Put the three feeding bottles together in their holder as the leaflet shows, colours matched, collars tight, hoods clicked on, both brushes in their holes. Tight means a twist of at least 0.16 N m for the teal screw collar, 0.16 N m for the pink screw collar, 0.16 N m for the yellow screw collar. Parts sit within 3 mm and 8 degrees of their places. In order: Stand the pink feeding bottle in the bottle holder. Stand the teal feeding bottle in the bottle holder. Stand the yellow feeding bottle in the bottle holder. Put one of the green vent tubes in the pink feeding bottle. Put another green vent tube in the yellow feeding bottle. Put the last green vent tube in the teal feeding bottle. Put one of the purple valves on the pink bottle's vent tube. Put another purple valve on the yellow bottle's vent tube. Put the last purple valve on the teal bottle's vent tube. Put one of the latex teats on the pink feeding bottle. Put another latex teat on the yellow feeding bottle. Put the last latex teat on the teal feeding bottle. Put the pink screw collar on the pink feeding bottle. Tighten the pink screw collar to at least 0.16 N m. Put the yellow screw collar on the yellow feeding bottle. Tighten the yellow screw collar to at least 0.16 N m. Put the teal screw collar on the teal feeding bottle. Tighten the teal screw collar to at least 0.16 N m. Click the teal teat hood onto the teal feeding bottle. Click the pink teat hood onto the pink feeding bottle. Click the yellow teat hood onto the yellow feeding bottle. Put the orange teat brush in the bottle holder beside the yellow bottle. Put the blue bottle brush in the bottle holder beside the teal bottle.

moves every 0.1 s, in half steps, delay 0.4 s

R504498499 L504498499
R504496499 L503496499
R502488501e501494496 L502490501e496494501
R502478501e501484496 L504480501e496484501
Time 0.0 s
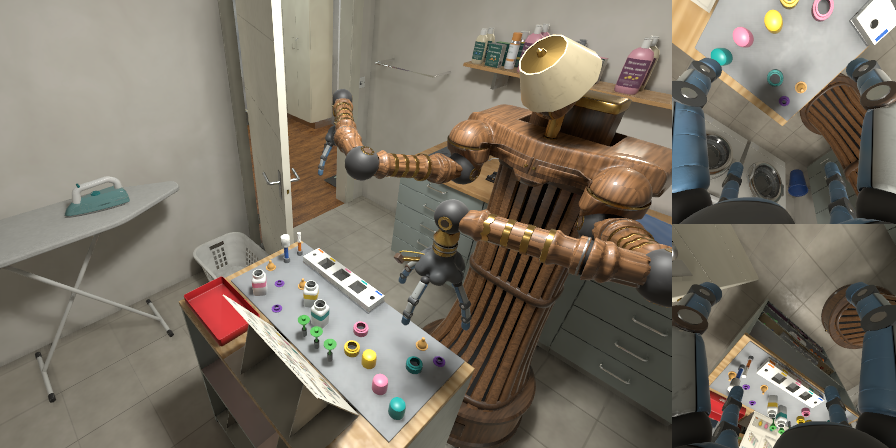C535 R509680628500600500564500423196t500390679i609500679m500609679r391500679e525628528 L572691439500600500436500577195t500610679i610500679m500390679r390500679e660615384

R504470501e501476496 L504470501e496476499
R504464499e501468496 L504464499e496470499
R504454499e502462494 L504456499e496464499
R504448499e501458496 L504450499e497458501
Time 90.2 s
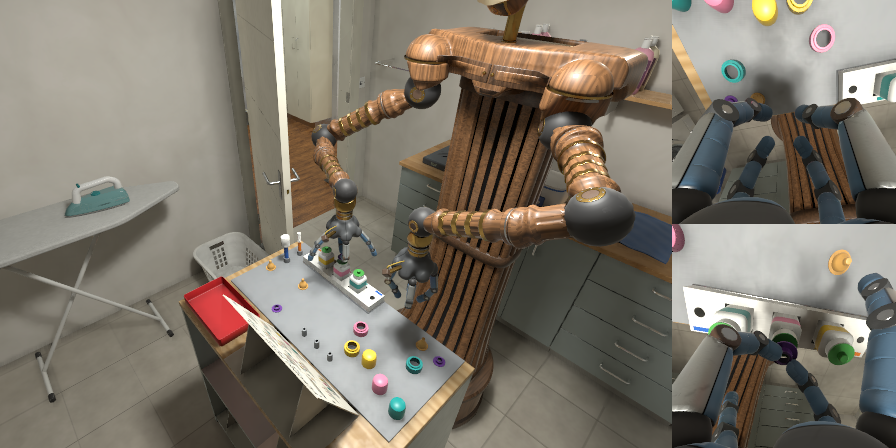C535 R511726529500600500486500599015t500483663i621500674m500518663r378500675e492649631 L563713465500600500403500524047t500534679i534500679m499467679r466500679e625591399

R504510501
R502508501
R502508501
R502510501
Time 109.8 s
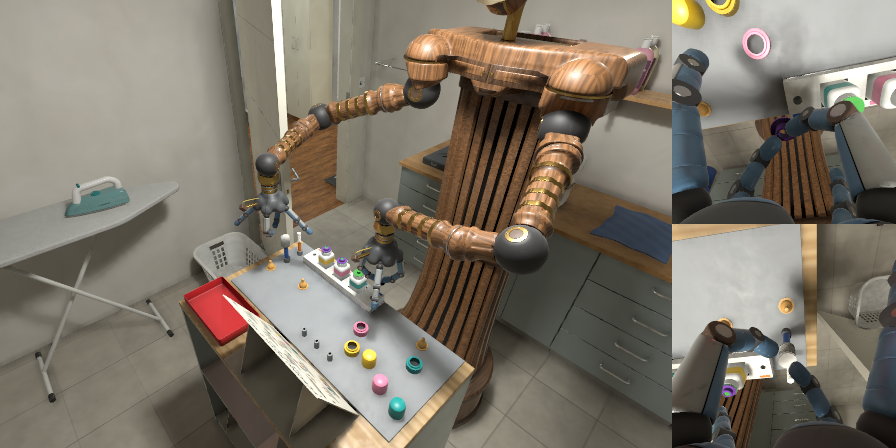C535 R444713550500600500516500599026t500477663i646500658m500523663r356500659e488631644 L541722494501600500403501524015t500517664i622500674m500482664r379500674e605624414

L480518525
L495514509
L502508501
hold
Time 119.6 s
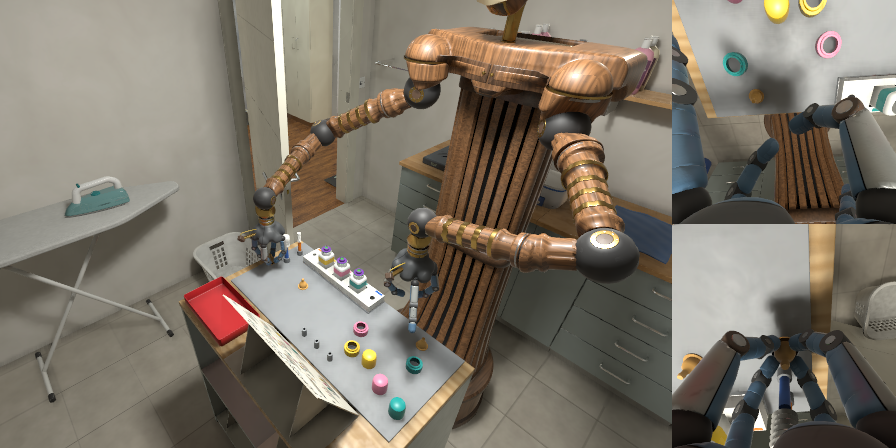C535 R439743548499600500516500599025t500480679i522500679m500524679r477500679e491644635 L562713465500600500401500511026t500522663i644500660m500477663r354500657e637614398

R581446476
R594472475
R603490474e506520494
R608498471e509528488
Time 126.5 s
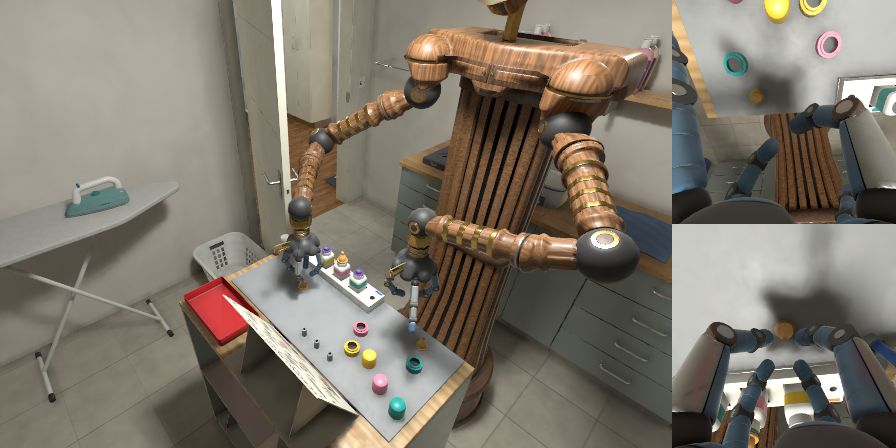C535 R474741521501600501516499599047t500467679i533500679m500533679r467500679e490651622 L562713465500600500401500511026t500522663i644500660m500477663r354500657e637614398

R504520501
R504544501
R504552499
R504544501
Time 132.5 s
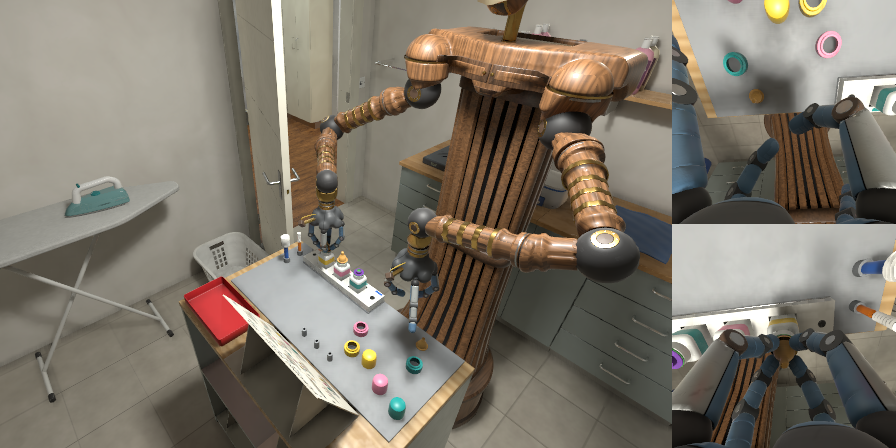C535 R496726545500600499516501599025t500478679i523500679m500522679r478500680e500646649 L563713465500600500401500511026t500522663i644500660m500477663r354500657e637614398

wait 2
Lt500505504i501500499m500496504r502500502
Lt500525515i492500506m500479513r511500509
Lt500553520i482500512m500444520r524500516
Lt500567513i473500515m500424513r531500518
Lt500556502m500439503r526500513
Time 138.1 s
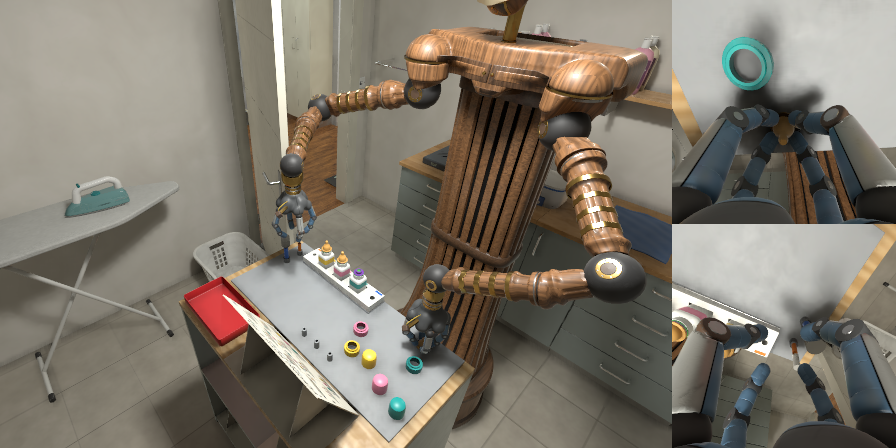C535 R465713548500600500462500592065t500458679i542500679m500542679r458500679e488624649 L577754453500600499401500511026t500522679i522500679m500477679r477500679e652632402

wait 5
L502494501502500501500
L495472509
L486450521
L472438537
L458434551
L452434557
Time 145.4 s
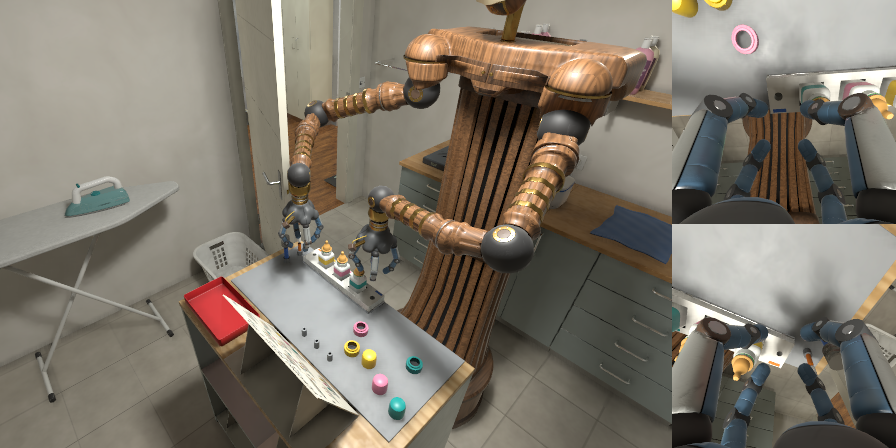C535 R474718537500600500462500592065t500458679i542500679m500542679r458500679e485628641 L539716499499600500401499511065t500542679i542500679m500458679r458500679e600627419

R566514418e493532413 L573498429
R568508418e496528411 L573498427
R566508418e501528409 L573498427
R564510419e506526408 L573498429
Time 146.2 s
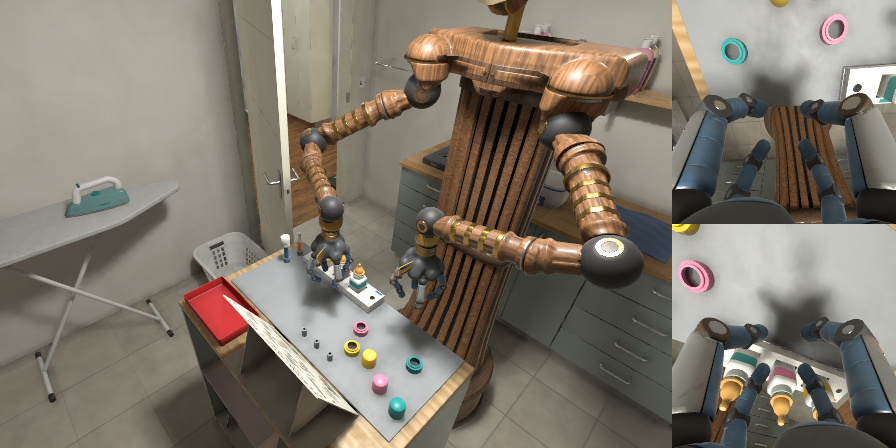C535 R501728501500600501462499592065t500458679i542500679m500542679r458500679e482643605 L571714466499600500401499511065t500542679i542500679m500458679r458500679e641618398

R560544428e533528416 L557496444
R554542432e535526421 L543496458
R545538442 L523498478
R534528459 L505498498
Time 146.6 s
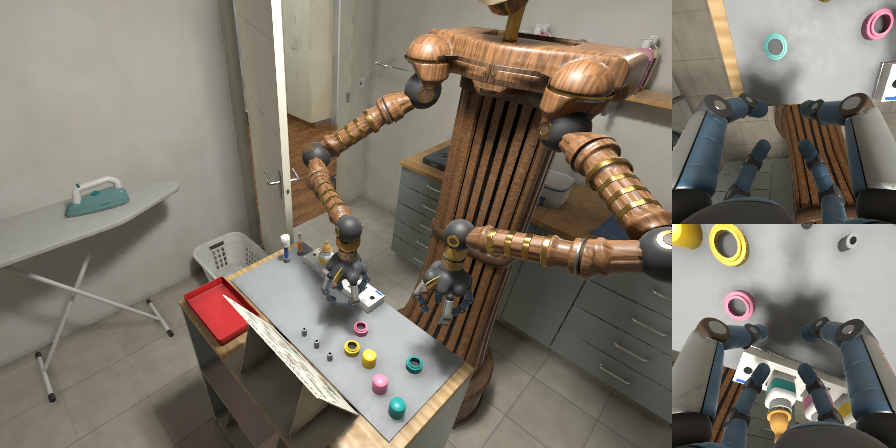C535 R517736481500600501462499592065t500458679i542500679m500542679r458500679e487651580 L588713448499600500401499511065t500542679i542500679m500458679r458500679e670607395

R516514480
hold
hold
hold
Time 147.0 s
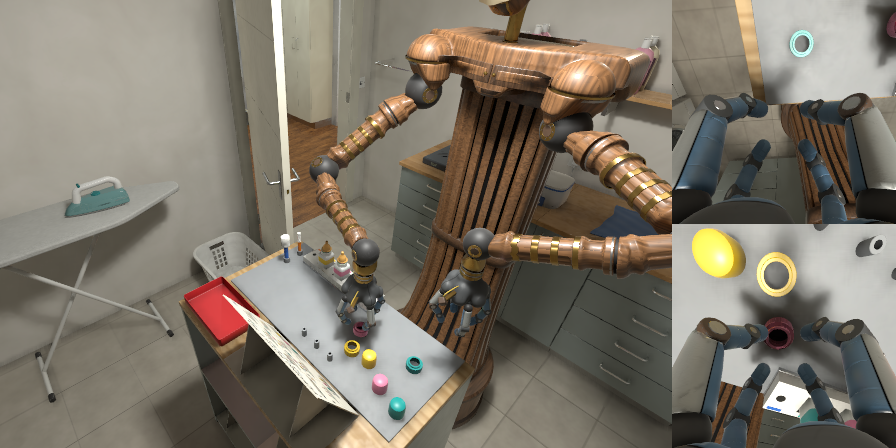C535 R527744469500600501462499592065t500458679i542500679m500542679r458500679e493655567 L594713442500600500401499511065t500542679i542500679m500458679r458500679e678604395

hold
hold
hold
R497498503 L499500504
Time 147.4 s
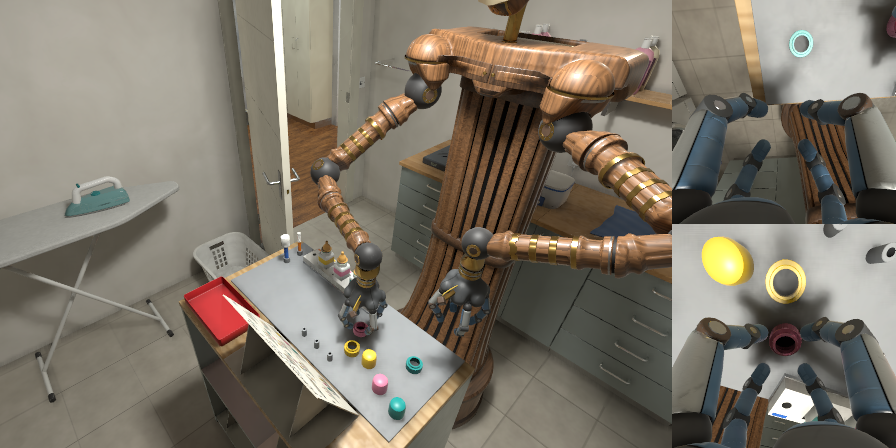C535 R527745467500600500462500592065t500458679i542500679m500542679r458500679e494656564 L594713443500600500401500511065t500542679i542500679m500458679r458500679e678604395

hold
hold
R501500504
L501498504
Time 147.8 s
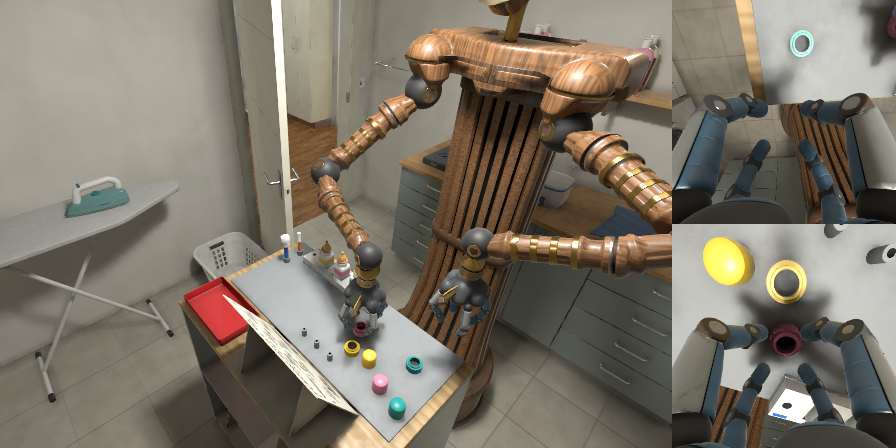C535 R527745467500600500461500592065t500458679i542500679m500542679r458500679e494656564 L594713442500600500401500511065t500542679i542500679m500458679r458500679e678604395

R501510504
R498528506
R496536505
R498534506
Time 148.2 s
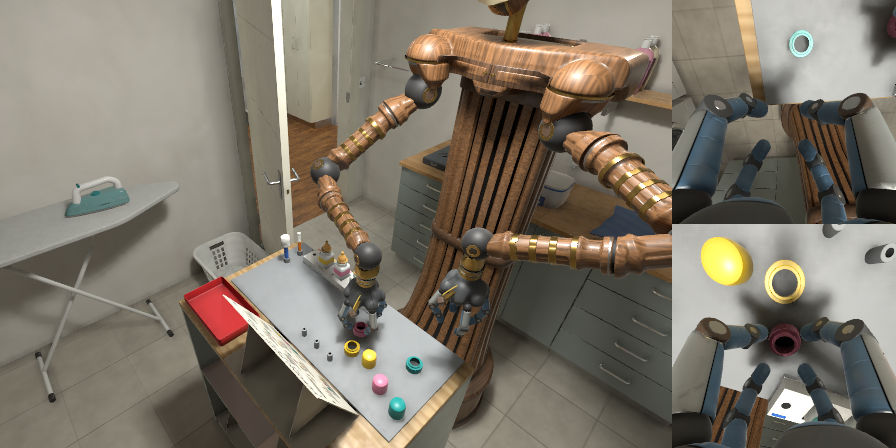C535 R527745467500600500462500592065t500458679i542500679m500542679r458500679e494656564 L594713443500600500401500511065t500542679i542500679m500458679r458500679e678604395

R501522504
R501508503
hold
hold
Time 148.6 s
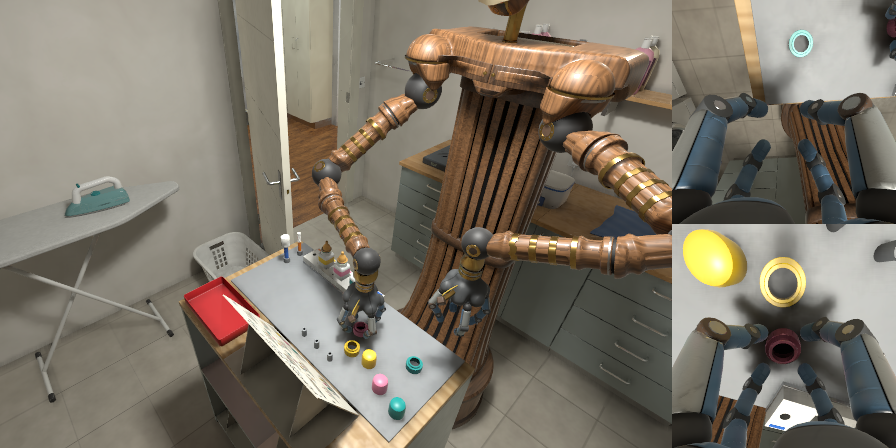C535 R526751468500600500462499592065t500458679i542500679m500542679r458500679e495657564 L594713443500600500401500511065t500542679i542500679m500458679r458500679e678604395

Rt500504500i496500500m500497500r503500500
Rt500510500i491500500m500491500r509500500
Rt500513500i487500500m500488500r512500500
Rt500506500i489500500m500488500r512500500
Rt500506500i494500500m500494500r505500500
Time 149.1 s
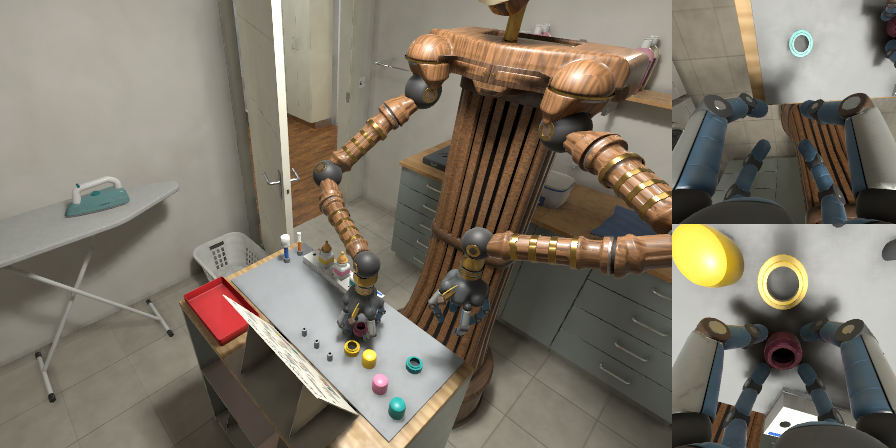C535 R527754468500600500462500592064t500459679i542500679m500542679r458500679e496658564 L594713443500600500401500511065t500542679i542500679m500458679r458500679e678604395

Rt500505498i495500497m500494497r505500497
Rt500511495i487500493m500486493r513500493
Rt500516492i479500489m500478489r521500489 L499498502
R500492506500494500500t500516492i478500489m500477489r522500489
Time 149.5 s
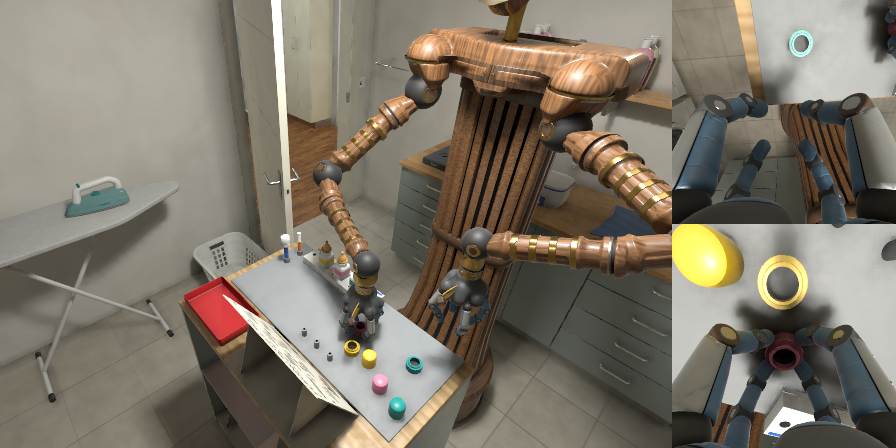C535 R527754468500600500462500592046t500468680i532500680m500534680r467500680e496658564 L594713443500600500401500511065t500542679i542500679m500458679r458500679e678604395

R500468513500466500500m500477488
R496442522498440499500e463454508
R491424537501430498500e452442521
R488414551501428498500
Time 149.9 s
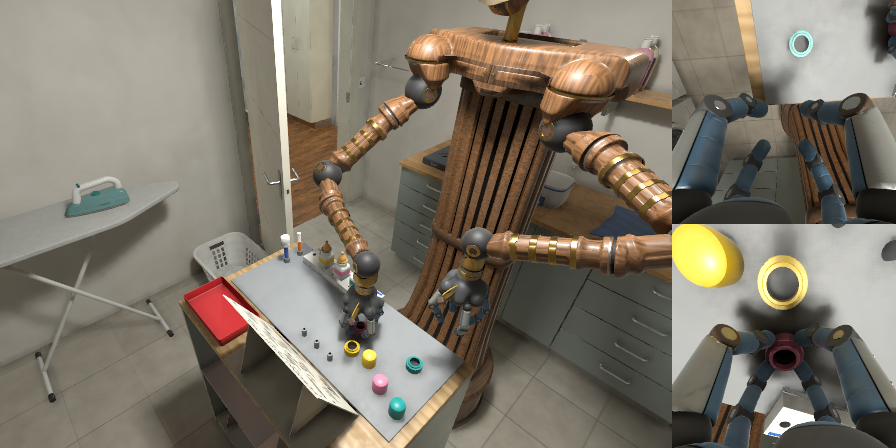C535 R527753468500600500460500592043t500470679i531500679m500533679r468500678e496658564 L594713442500600500401500511065t500542679i542500679m500458679r458500679e678604395

R486410557501428498500
R485412558503428499500
R486416563503428499500e457420537
R484420567503430499500e462424546
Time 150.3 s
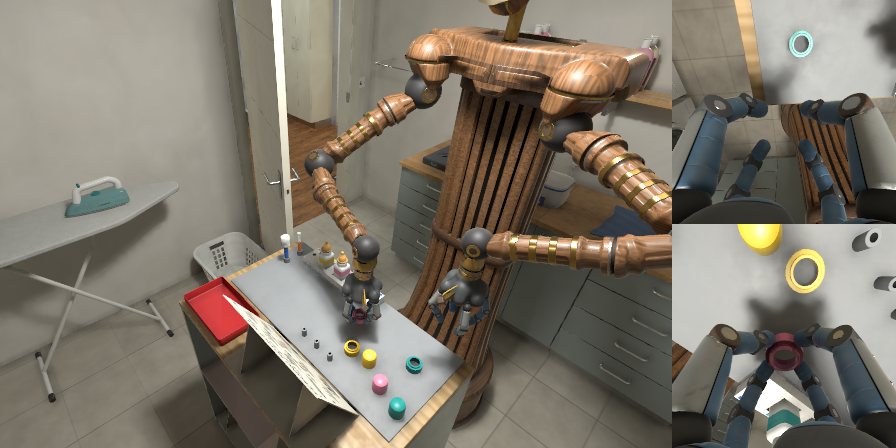C535 R525740473500600499425500566043t500470679i531500679m500533679r468500678e489649567 L594713443500600500401500511065t500542679i542500679m500458679r458500679e678604395

R481432576502430501500e466422553
R479446586503428499500e470424564
R477464594503428499500e476432577
R474478601503428499500
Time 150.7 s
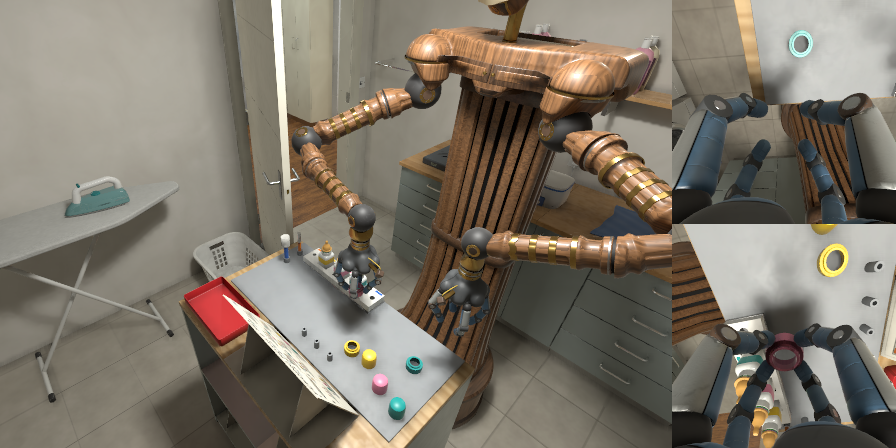C535 R522721486500600499401500517043t500470679i531500679m500533679r468500678e477631576 L594713443500600500401500511065t500542679i542500679m500458679r458500679e678604395

R475490604503428499500
R476502602503430499500
R477522592503430499500
R481538576502430501500e502468548
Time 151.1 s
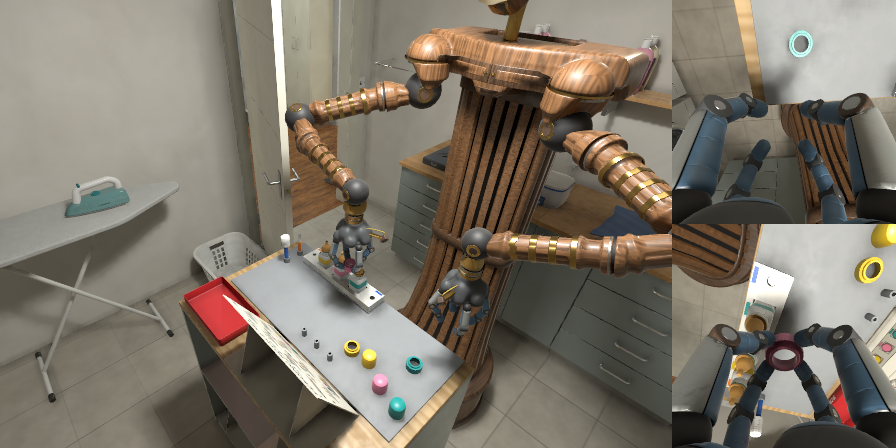C535 R517711505500600499407499462043t500470679i531500679m500533679r468500678e470615592 L594713443500600500401500511065t500542679i542500679m500458679r458500679e678604395

R491548543502430501500e499486508
R499548515502436501500e495496479
R502532501500462500500e496500475
R501514498e500506489
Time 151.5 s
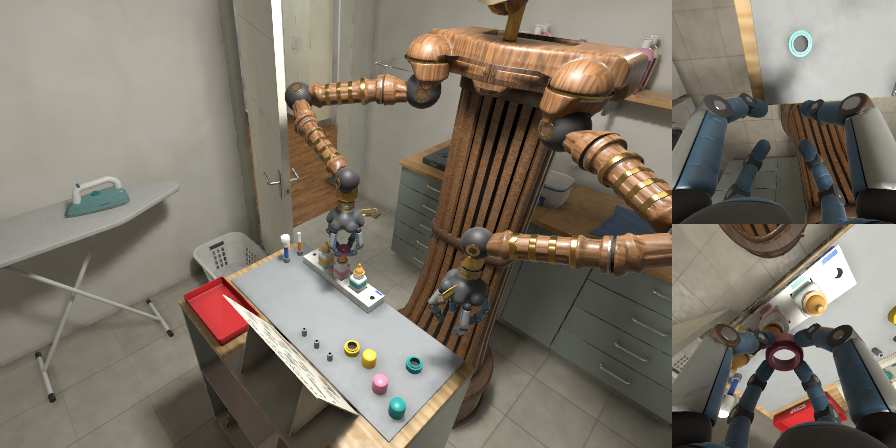C535 R511714526500600499441499419043t500470679i531500679m500533679r468500678e469601610 L593713443500600500401500511065t500542679i542500679m500458679r458500679e678604395

R501504503
hold
hold
hold
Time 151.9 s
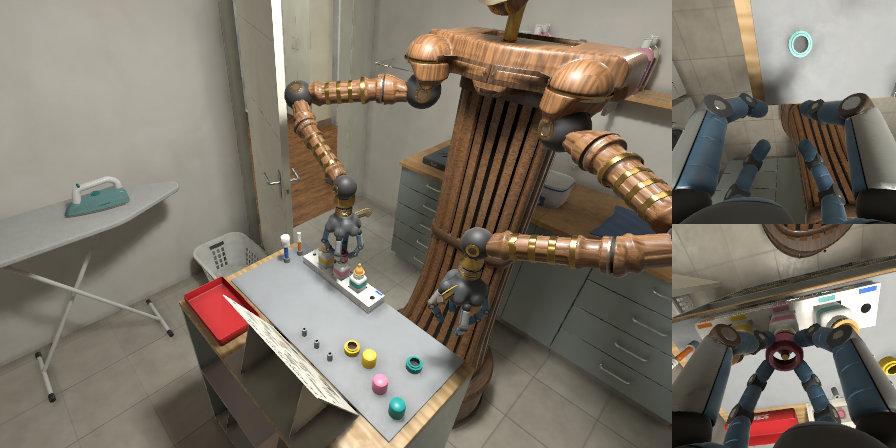C535 R510723529500600500475500403043t500470679i531500679m500533679r468500678e469600609 L593713443500600500401500511065t500542679i542500679m500458679r458500679e678604395

hold
R504500499502500501500
R506502500
R506504502
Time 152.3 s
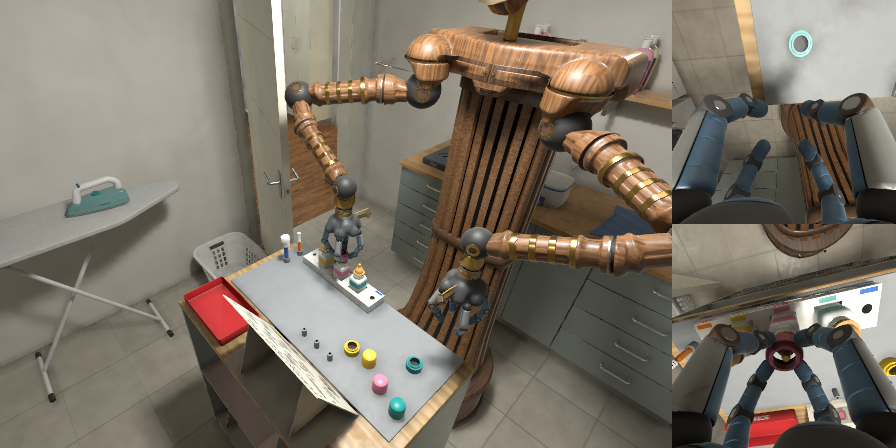C535 R510723529500600499474499403043t500470679i531500679m500533679r468500678e469600610 L593713443500600500401500511065t500542679i542500679m500458679r458500679e678604395

R504506501
R502506501
R501506503
R501506503
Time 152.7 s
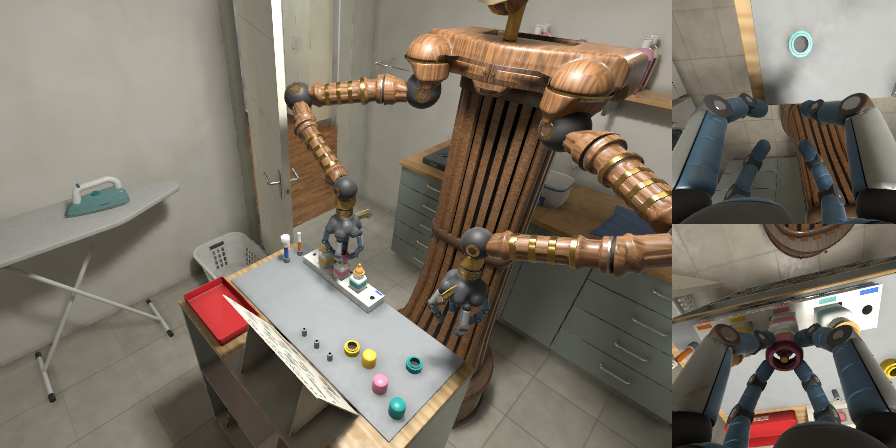C535 R511724529500600500474500403043t500470679i531500679m500533679r468500678e469601608 L593713443500600500401500511065t500542679i542500679m500458679r458500679e678604395

R502506501
R500506500
R500504500
R502504501
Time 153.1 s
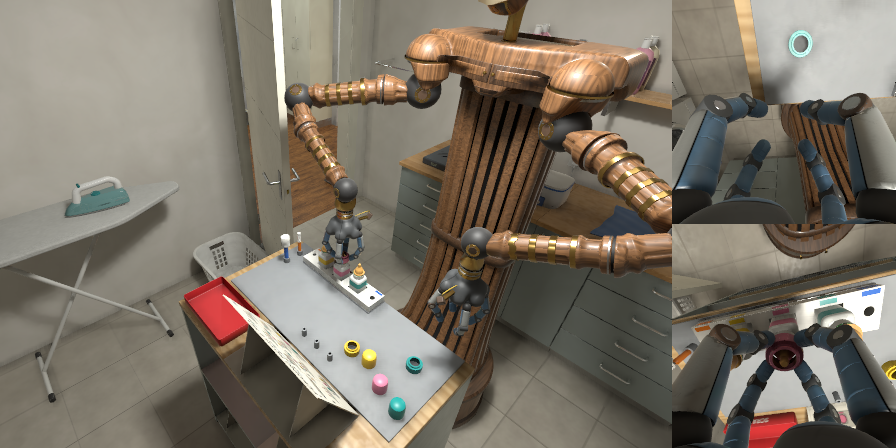C535 R511725529500600500474500403043t500470679i531500679m500533679r468500678e469602608 L593713443500600500401500511065t500542679i542500679m500458679r458500679e678604395

R502506501
R501506503
R501506503
R501508503
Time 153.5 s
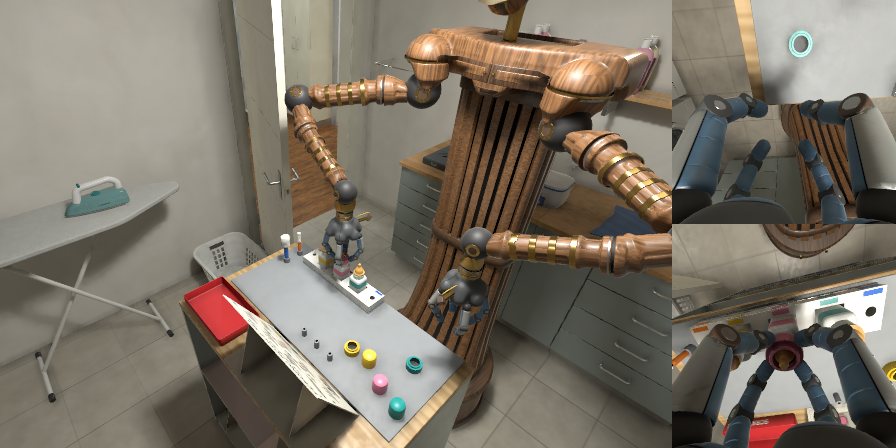C535 R511727529500600500474500403043t500470679i531500679m500533679r468500678e469603608 L593713443500600500401500511065t500542679i542500679m500458679r458500679e678604395

R502498501
hold
hold
hold
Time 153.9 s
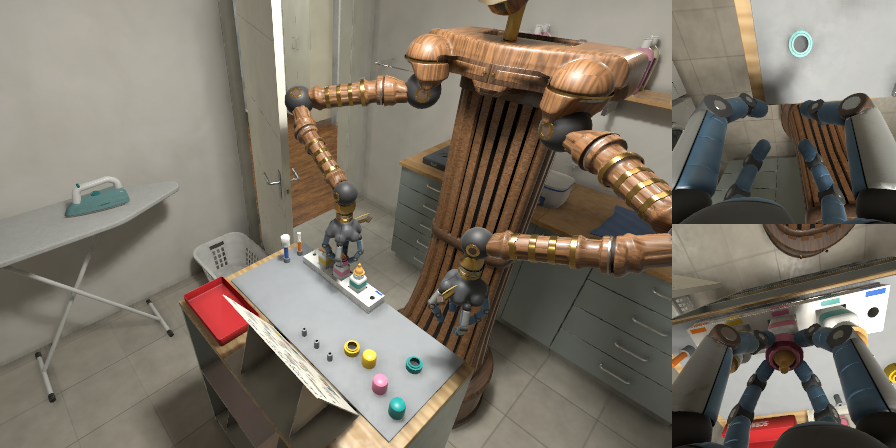C535 R511728529500600500474500403043t500470679i531500678m500533679r468500678e469604607 L593713443500600500401500511065t500542679i542500679m500458679r458500679e678604395

hold
hold
hold
R501500503500518500500
R501502503500544500500
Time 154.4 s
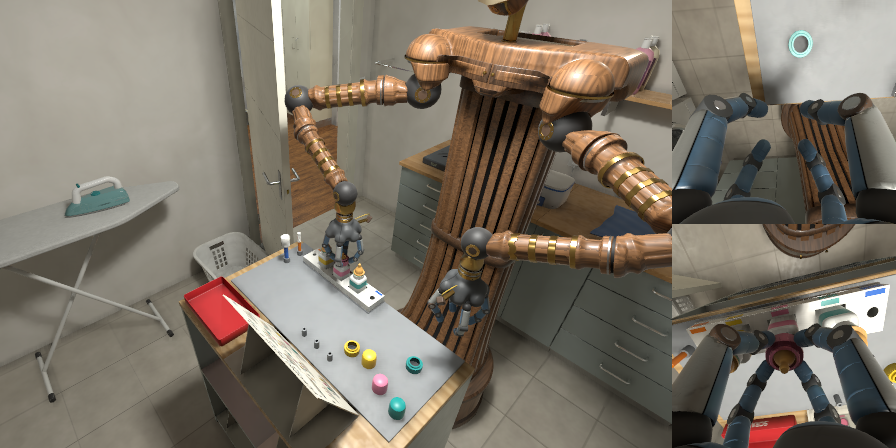C535 R511728529500600500474500403043t500470679i531500678m500533679r468500678e469604607 L593713443500600500401500511065t500542679i542500679m500458679r458500679e678604395

R501502503500560500500
R502502501500564500500
R501504503500564500500
R501502503499564502500
R503502503499564502500
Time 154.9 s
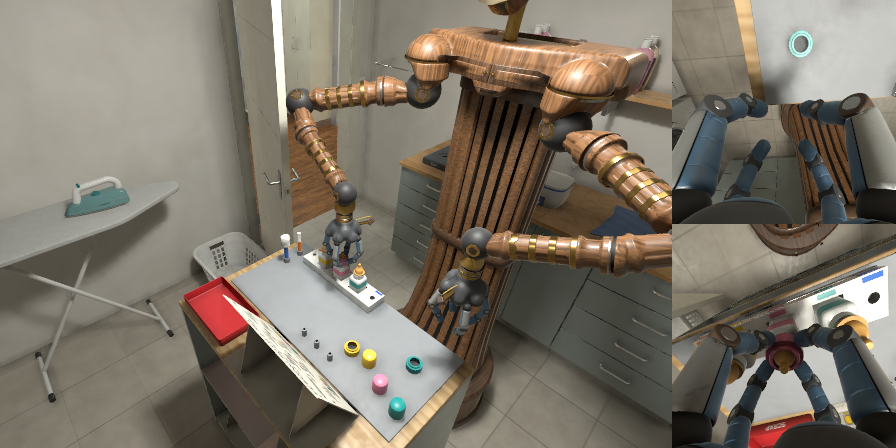C535 R511728529500600501454501411043t500470679i531500678m500533679r468500678e470607609 L593713443500600500401500511065t500542679i542500679m500458679r458500679e678604395

R501502503500564500500m499477489
R501502503500564500500
R501504503500564500500
R501502503499564502500
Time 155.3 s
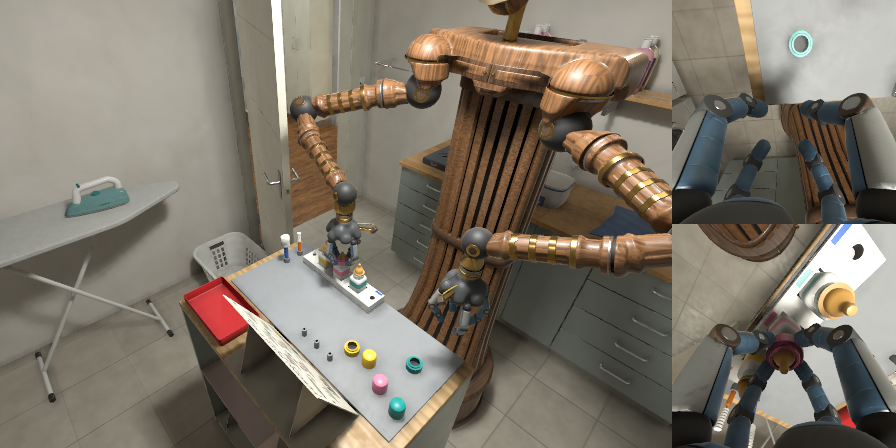C535 R511728529500600500417500444043t500470679i531500678m500533679r468500678e472615615 L593713443500600500401500511065t500542679i542500679m500458679r458500679e678604395

R501502503501564503500
R503504503502566501500
R503504503500566500500
R501502504500564500500
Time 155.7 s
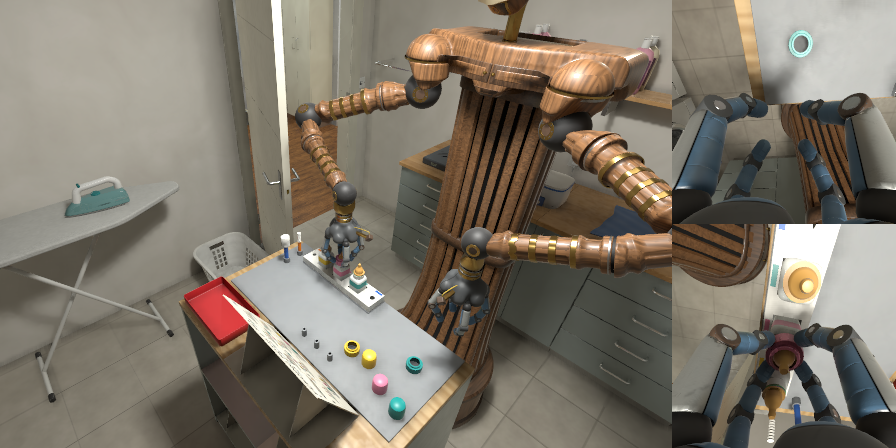C535 R511728529501600500400501490043t500470679i531500678m500533679r468500678e476624621 L593713443500600500401500511065t500542679i542500679m500458679r458500679e678604395

R501502504502564501500
R502504505502564501500
R503504503502564501500t500516492i479501490m498477489r521499490
R503502503502564501500
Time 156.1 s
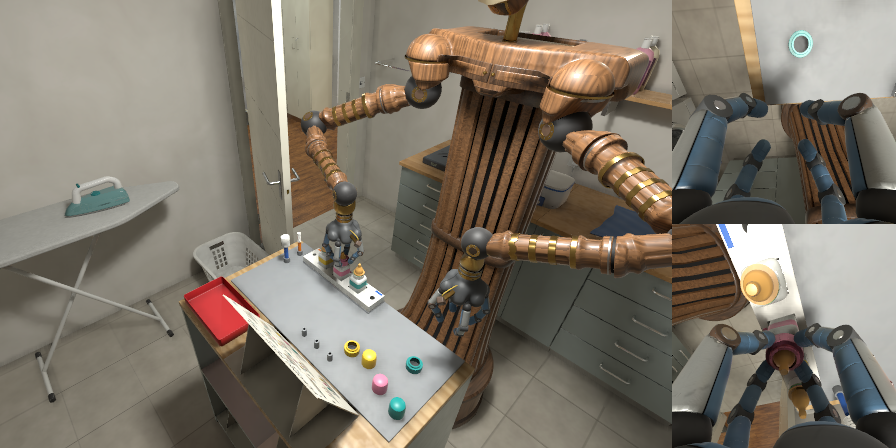C535 R511728529500600500408501539043t500470679i531500678m500533679r468500678e481633626 L593713443500600500401500511065t500542679i542500679m500458679r458500679e678604395

R502502505502564501500
R502502505500564500500
R503504503500564500500
R503504503502564501500
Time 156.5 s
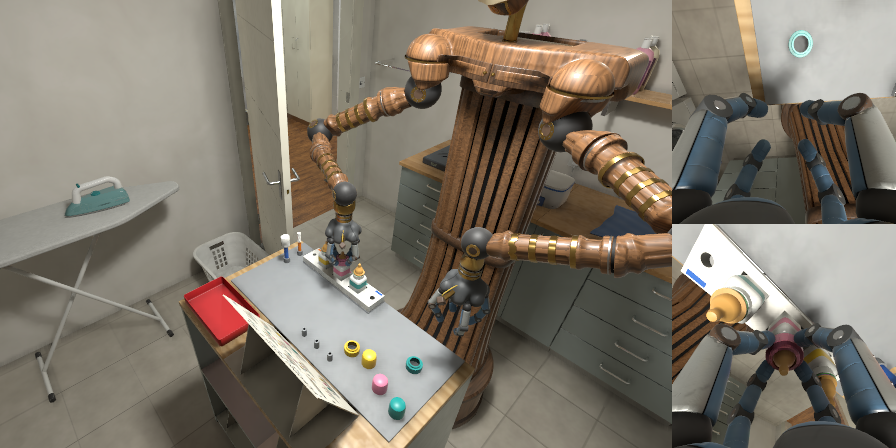C535 R511728528500600500443500582043t500470679i531501678m500533679r468500678e489645630 L593713443500600500401500511065t500542679i542500679m500458679r458500679e678604395

R503502503502564501500
R503502503502564501500
R503504503502564501500
R503504503503564499500
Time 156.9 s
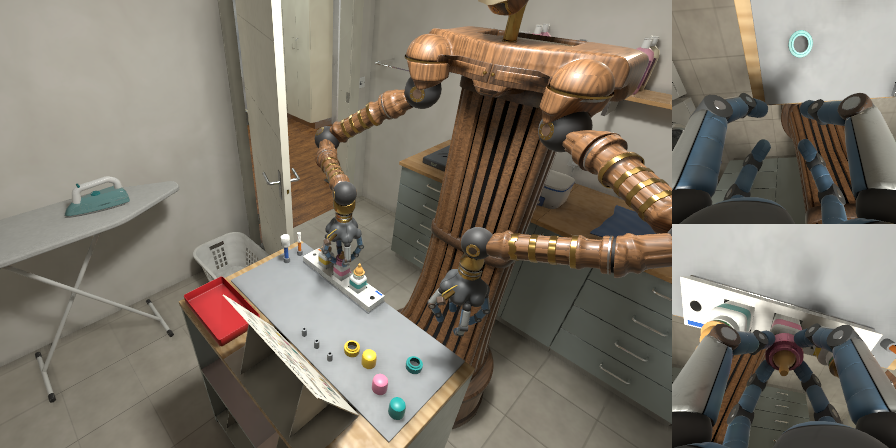C535 R511729529500600499489501599043t500470679i531501678m499533679r468500678e497654632 L593713443500600500401500511065t500542679i542500679m500458679r458500679e678604395

R503502503503564499500
R503502503502564501500
R503502503500564500500
R503504503500564500500m500476488r521501490
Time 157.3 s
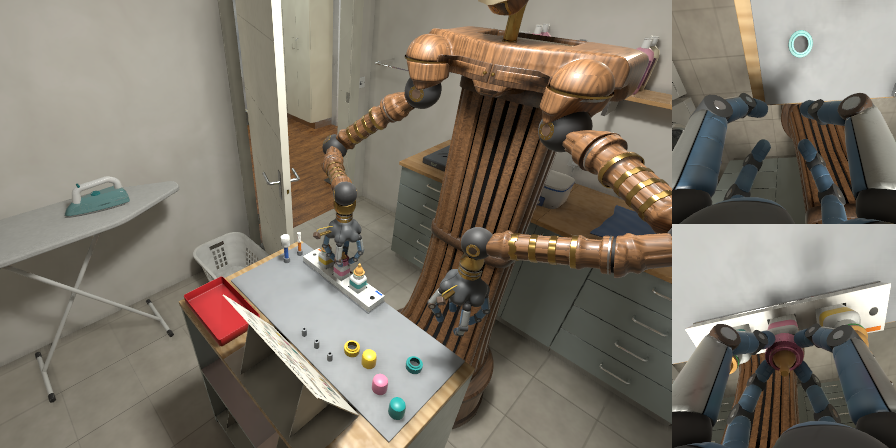C535 R511729529500600500532501595043t500470679i531501678m499533679r468500678e503661633 L593713443500600500401500511065t500542679i542500679m500458679r458500679e678604395

R503504503503564499500
R504502501503564499500
R504502501502564501500
R503502503502564501500
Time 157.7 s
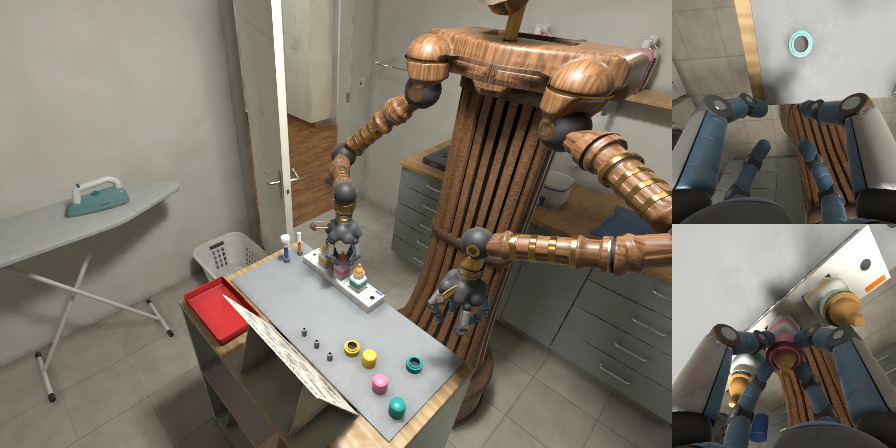C535 R511729529500600499577501563043t500470679i531501678m499533679r468500678e515672633 L593713443500600500401500511065t500542679i542500679m500458679r458500679e678604395

R503504503500564500500
R504502501500564500500
R504502501503564499500
R504504501503564499500
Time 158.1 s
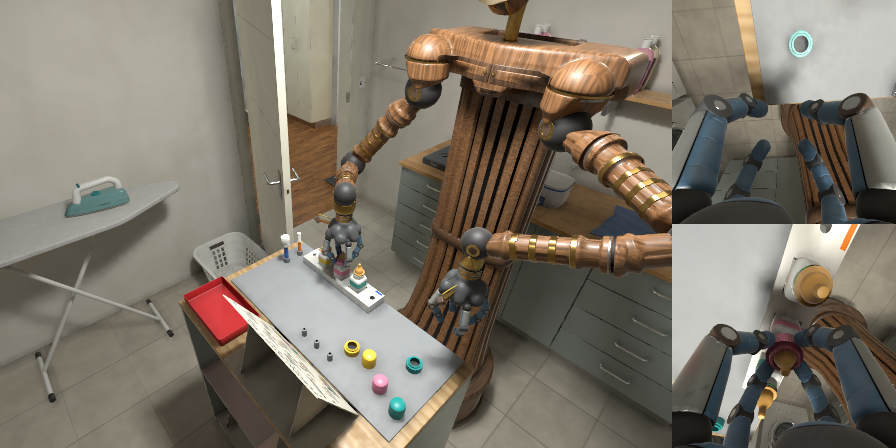C535 R511729529500600500597500525043t500470679i531501678m500533679r468500678e523679631 L593713443500600500401500511065t500542679i542500679m500458679r458500679e678604395

R504502501500564500500
R504502501500564500500
R504502501500560500500
R504502501503536499500
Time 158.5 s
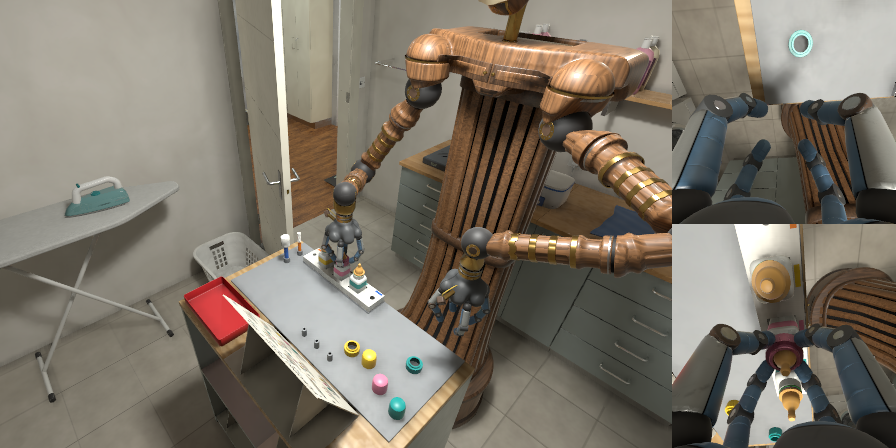C535 R511729529500600500597500476043t500470679i531501678m500533679r468500678e534686627 L594713443500600500401500511065t500542679i542500679m500458679r458500679e678604395

R502502501503512499500
R502502501500502500500
hold
hold
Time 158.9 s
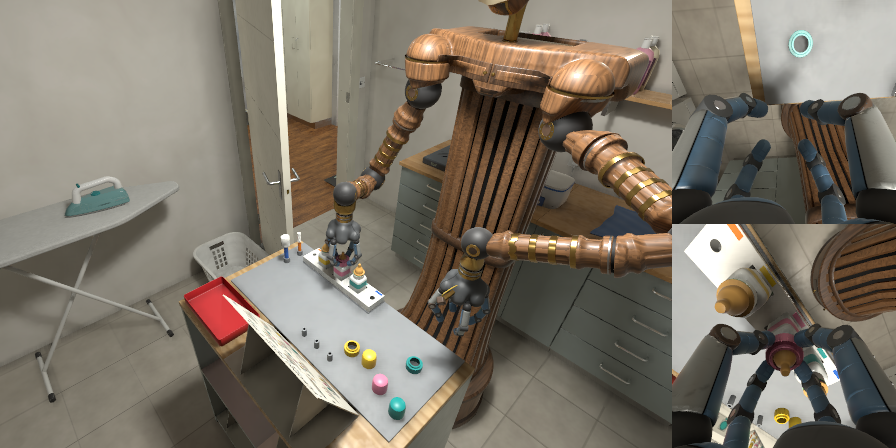C535 R511729529500600500576500435043t500470679i531501678m500533679r468500678e545692622 L594713443500600500401500511065t500542679i542500679m500458679r458500679e677604395

R501498503500500500500
hold
R501500503
hold
Rt500513493i483500492m500480490r518500492
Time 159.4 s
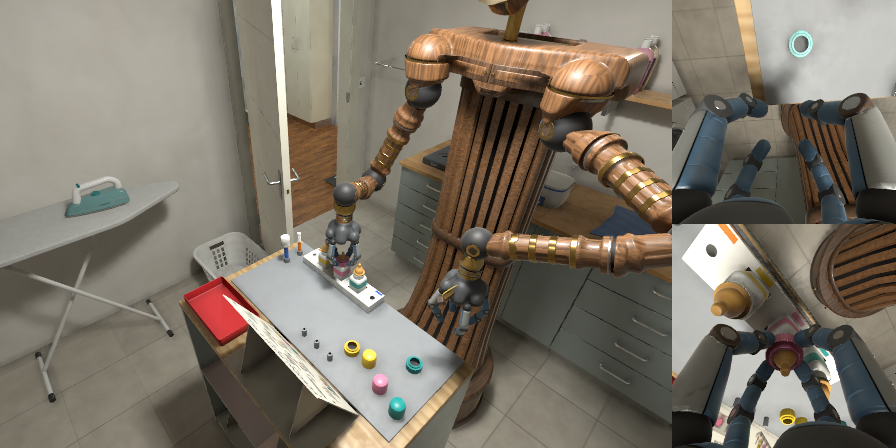C535 R511729529500600500575500433043t500470679i531501678m500533679r468500678e546692621 L593713443500600500401500511065t500542679i542500679m500458679r458500679e677604395

Rt500506497i493500497m500491496r508500497
Rt500499500i501500500m500501500r499500500
Rt500499500
Rt500499500i501500500m500501500r498500500
Rt500498500i502500500m500502500r498500500
Rt500495500i504500500m500504500r496500500
Rt500490500i508500500m500508500r492500500
Rt500492500m500505500r494500500
Rt500496500
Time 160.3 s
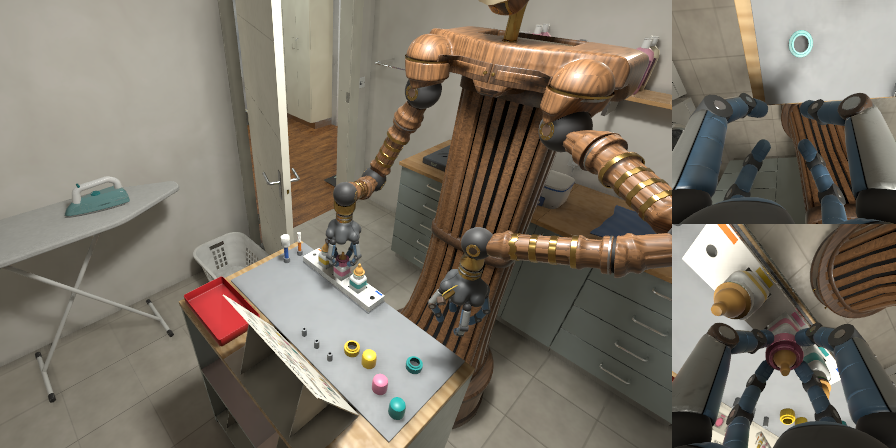C535 R511729529500600500575500433048t500468679i533501679m500535679r466500679e546692621 L594713443500600500401500511065t500542679i542500679m500458679r458500679e678604395

R501500503500498500500i502499500r499500500
R501500503500464500500
R501500503500424500500e434468529
R501500503500406500500
